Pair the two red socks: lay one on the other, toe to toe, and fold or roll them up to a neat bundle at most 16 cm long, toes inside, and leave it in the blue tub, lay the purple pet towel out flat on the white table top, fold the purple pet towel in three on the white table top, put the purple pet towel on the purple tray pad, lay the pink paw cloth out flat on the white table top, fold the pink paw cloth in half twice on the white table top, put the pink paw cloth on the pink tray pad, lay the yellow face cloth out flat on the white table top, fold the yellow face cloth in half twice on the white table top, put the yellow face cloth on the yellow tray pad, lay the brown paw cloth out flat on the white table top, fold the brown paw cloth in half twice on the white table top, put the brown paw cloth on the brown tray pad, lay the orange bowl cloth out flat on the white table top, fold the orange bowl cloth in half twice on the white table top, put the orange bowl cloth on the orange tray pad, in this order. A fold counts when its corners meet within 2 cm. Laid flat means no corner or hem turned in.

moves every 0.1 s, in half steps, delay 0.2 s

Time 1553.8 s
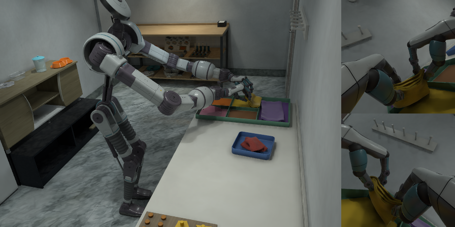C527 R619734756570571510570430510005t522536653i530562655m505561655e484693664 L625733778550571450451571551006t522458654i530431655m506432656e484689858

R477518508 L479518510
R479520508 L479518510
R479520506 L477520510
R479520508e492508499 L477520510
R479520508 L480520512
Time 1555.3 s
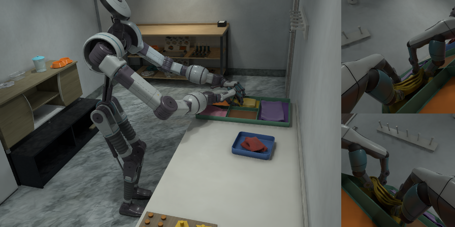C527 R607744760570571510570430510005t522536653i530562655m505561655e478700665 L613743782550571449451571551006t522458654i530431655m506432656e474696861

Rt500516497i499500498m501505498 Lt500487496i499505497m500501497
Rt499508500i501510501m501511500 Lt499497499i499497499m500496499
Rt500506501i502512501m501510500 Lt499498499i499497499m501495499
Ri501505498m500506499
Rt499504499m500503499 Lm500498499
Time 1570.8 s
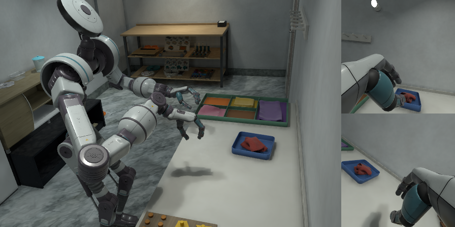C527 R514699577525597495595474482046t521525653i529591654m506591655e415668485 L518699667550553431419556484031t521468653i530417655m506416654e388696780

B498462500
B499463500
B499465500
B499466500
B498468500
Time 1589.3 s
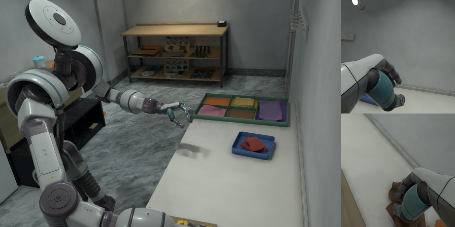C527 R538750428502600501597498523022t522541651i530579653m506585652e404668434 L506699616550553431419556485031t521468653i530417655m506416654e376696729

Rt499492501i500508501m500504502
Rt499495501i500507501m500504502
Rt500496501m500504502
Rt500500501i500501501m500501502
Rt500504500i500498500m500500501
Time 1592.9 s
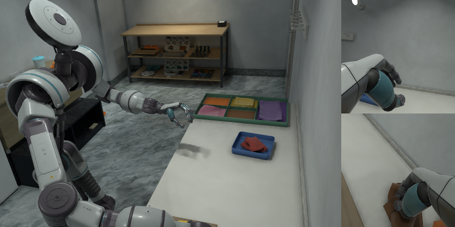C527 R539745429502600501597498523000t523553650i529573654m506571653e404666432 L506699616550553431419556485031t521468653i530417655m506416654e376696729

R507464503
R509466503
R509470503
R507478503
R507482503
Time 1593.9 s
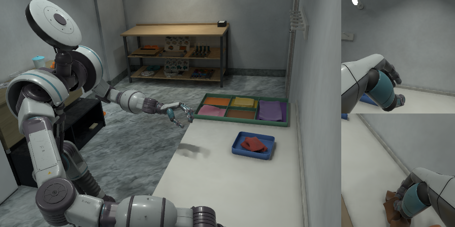C527 R541733430501600501597498523000t523553650i529573654m506571653e405661430 L506699616550553431419556485031t521468653i530417655m506416654e376696729

hold
R504486499
R508472501500500498500
R513454502
R513444504500500498500
R513432504
R513430506502500498500e503470491
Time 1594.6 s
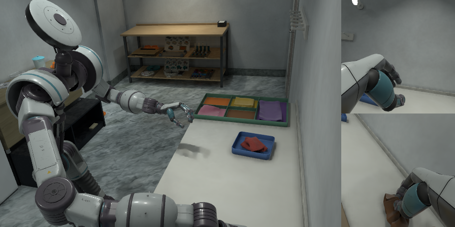C527 R543726430503600500597497523000t523553650i529573654m506571653e405658430 L506699616550553431419556485031t521468653i530417655m506416654e376696729

R514428510501500496500
R510428510501500496500 L500500500498500500500
R507424515501500496500 L500500500496498503500
R504422513501500496500 L500502500493498505500
R505422517501500496500 L500502500493498505500
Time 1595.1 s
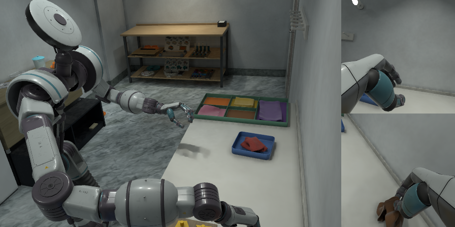C527 R546707432506600501597494523000t523553650i529573654m506571653e405651427 L506699616550552431419556484031t521468653i530417655m506416654e376696728

R505424519501500496500e499472492 L500504502492496503500
R508422525503500495500 L500504502492496503500
R507426527503500495500 L498504500491496506500
R505434530501500494500 L500504500491496506500
R505440530501500494500 L500506500491498506500
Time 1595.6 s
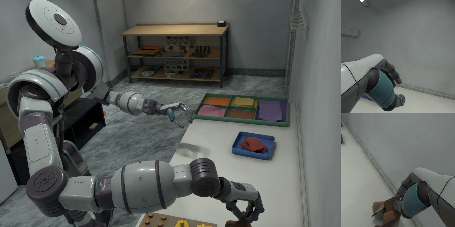C527 R548687438510599503597489522000t523553650i529573654m506571653e405645426 L506699616550550429417551478031t521468653i530417655m506416654e374700726

R504448534501500496500 L500508498491496506500
R505454542501500496500 L502510498489496506500
R505458552e506486501 L503514493487494506500
R504458560501500496500 L507516491485494507500
R502460569 L506518487485494509500
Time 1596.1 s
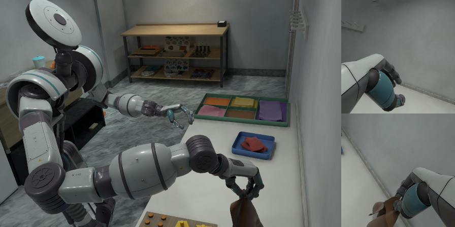C527 R549673447515599503596485522000t523553650i529573654m506571653e406642425 L507701615549545426415544471031t521468653i530417655m506416654e371705721

R498466573502500498500 L505520483485496509500
R499466577501500496500 L509520480485496509500
R499472577501498496500e511492506 L511522480485494509500
R499480577501498496500 L509522480485494509500
R496484574 L506520479487494506500
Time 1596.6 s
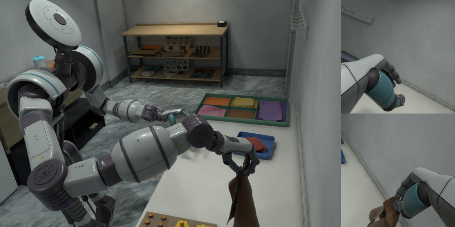C527 R550663466518598504596481522000t523553650i529573654m506571653e409640427 L509706611550538422414533461031t521468653i530417655m506416654e369714710

R496496574502500498500 L507520481489494506500e497528462
R498494573 L508516478489496506500
R498496573 L508516478489496506500
R498498571 L508516476491496506500
R496500572502500498500e523502514 L506516477491496506500
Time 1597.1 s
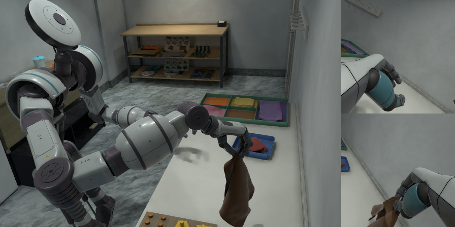C527 R549660485521598505595479522000t523553650i529573654m506571653e414641429 L511711605551532420414523454031t521468653i530417655m506416654e368721700

R496498574 L508514474491496506500
R494496574 L507514472491496506500
R495500576 L509516472491496506500
R494500574 L509518472489496506500
R495498576500500498500e532502521 L509516470489496506500
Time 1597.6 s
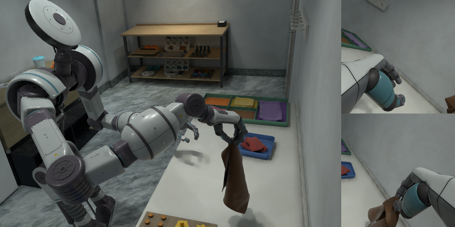C527 R548659503522597505595477522000t523553650i529573654m506571653e419642433 L513714599552528420415515450031t521468653i530417655m506416654e367726691

R495498576 L507514468491496506500
R493500576 L506512466491496506500
R492498572 L507512468491498506500
R491498568500500498500 L507512470493498505500
R495498556 L508510476494498503500
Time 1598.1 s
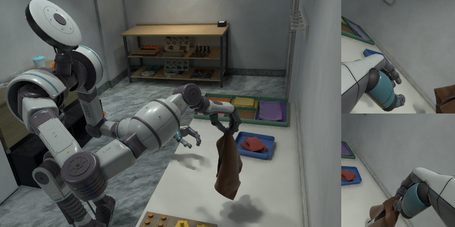C527 R546659525523597505595477522000t523553650i529573654m506571653e429644441 L515718590554523419416505445031t521468653i530417655m506416654e367733675

R495500539 L505506481494498503500
R497500521 L502502489
hold
hold
hold
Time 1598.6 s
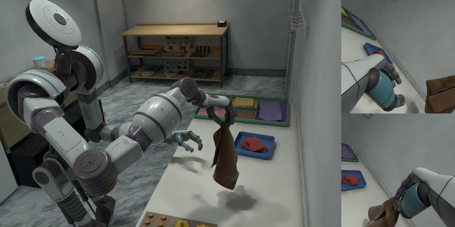C527 R545659536524597505595476522000t523553650i529573654m506571653e434645445 L517720585554521419417500444031t521468653i530417655m506416654e367735669

hold
hold
L500502502
hold
hold
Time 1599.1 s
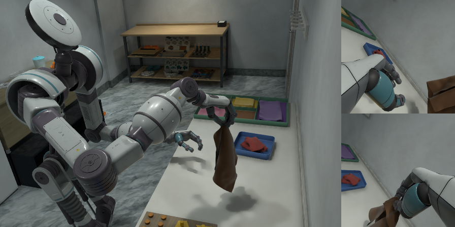C527 R545659535524597505595476522000t523553650i529573654m506571653e433645444 L516720585554521419417500444031t521468653i530417655m506416654e367735669

hold
hold
hold
hold
hold
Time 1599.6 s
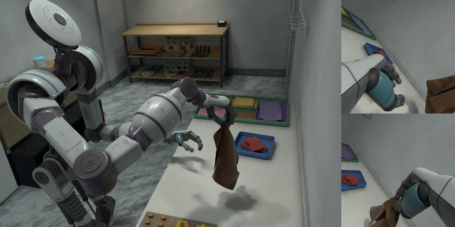C527 R545659535524597505595476522000t523553650i529573654m506571653e433645444 L517720586554521419417500444031t521468653i530417655m506416654e367735670

hold
hold
hold
hold
hold
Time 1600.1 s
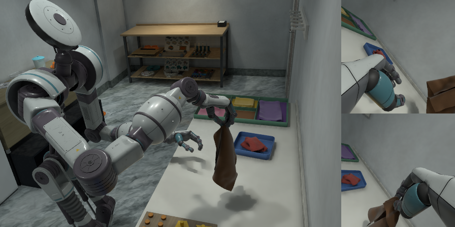C527 R545659535524597505595476522000t523553650i529573654m506571653e433645444 L517720586554521419417500444031t521468653i530417655m506416654e367735669

hold
hold
hold
hold
hold
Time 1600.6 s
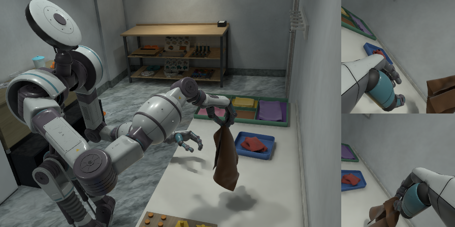C527 R545659535524597505595476522000t523553650i529573654m506571653e433645444 L517720586554521419417500444031t521468653i530417655m506416654e367735669

hold
hold
hold
hold
hold
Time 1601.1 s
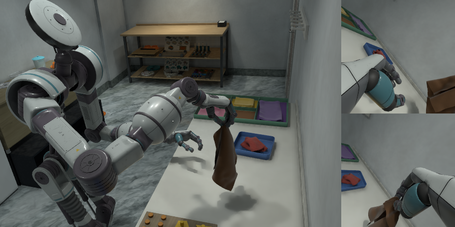C527 R545659535524597505595476522000t523553650i529573654m506571653e433645444 L517720586554521419417500444031t521468653i530417655m506416654e367735669

hold
hold
hold
hold
hold
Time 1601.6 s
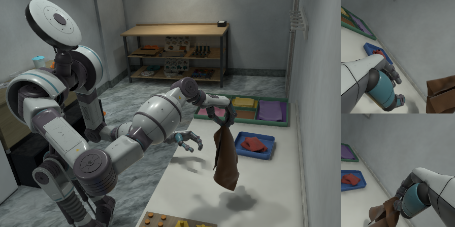C527 R545659535524597505595476522000t523553650i529573654m506571653e433645444 L517720586554521419417500444031t521468653i530417655m506416654e367735669

hold
hold
hold
hold
hold
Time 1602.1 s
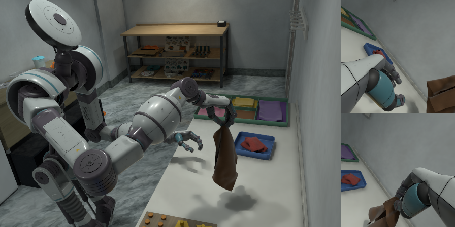C527 R545659535524597505595476522000t523553650i529573654m506571653e433645444 L517720586554521419417500444031t521468653i530417655m506416654e367735669

hold
hold
hold
hold
hold
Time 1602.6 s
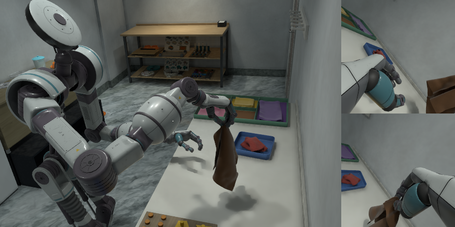C527 R545659535524597505595476522000t523553650i529573654m506571653e433645444 L517720586554521419417500444031t521468653i530417655m506416654e367735669

hold
hold
hold
hold
hold
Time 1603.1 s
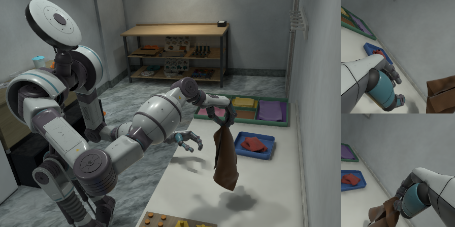C527 R545659535524597505595476522000t523553650i529573654m506571653e433645444 L517720586554521419417500444031t521468653i530417655m506416654e367735669

hold
hold
hold
hold
hold
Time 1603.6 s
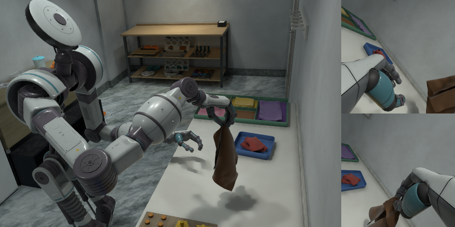C527 R545659535524597505595476522000t523553650i529573654m506571653e433645444 L517720586554521419417500444031t521468653i530417655m506416654e367735669

hold
R498500500500504500500 L502498498500498500500t500499500
R498500500500508500500e502494500 L503498495
R500500500500512500500 L502496489500496500500
R500498500500514500500 L502496487500494500500
R500500502500518500500 L504494485500494500500e496508466
R498498502500520500500 L505494483500494500500
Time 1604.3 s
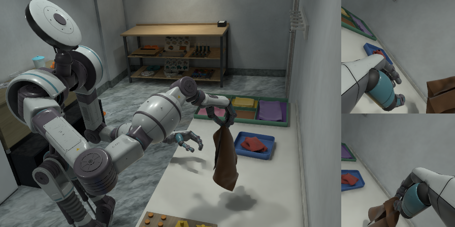C527 R545659535524597504596476515000t523553650i529573654m506571653e434645445 L517720584556521420418500443030t521467653i530417655m506416654e366736664

R499498504500520500500 L505494483500494500500e500506467
R500500502500520500500 L503496483500494500500e502506473
R500500500500520500500 L503494483500494500500e504504477
R500498502498520500500 L503494483500494500500e504504475
R500496502498520500500 L505492483500494500500e506504477
